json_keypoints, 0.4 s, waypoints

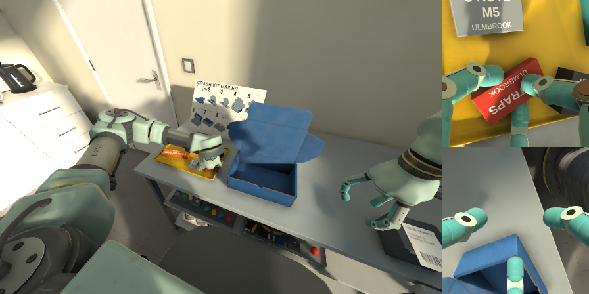R 404 -234 1049, 0 0 -100, -61 80 0, 59, tips 0 -38 147, 33 19 147, -32 19 147. L 516 268 875, 38 28 -88, 71 52 47, 26, tips 0 15 143, 22 -8 145, -23 -8 145. Base. Head 22 42. Camera 103 32 1411, 68 28 -67, 38 -92 0
{"right": {"points": [403.8, -234.7, 1168.9, 427.6, -265.7, 1048.7, 379.7, -202.7, 1049.1], "thumb": [0.0, -37.8, 146.6], "index": [32.6, 18.7, 146.9], "middle": [-32.5, 18.6, 146.9]}, "left": {"points": [471.0, 234.9, 981.3, 532.7, 280.3, 886.1, 499.9, 256.4, 864.5], "thumb": [0.0, 15.1, 142.8], "index": [21.9, -8.1, 145.3], "middle": [-23.2, -8.0, 145.3]}, "base": [0.0, 0.0, 0.000], "head": [0.392, 0.733]}

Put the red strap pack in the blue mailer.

{"right": {"points": [403.8, -234.5, 1168.9, 427.6, -265.6, 1048.8, 379.7, -202.5, 1049.1], "index": [32.3, 19.2, 146.8], "middle": [-32.2, 19.3, 146.9]}, "left": {"points": [470.8, 231.2, 1053.9, 528.6, 269.1, 954.6, 505.5, 254.3, 940.3], "thumb": [0.0, 14.8, 142.7], "index": [9.1, -5.5, 140.6], "middle": [-10.0, -5.6, 140.5]}, "base": [0.2, -0.1, 0.000]}
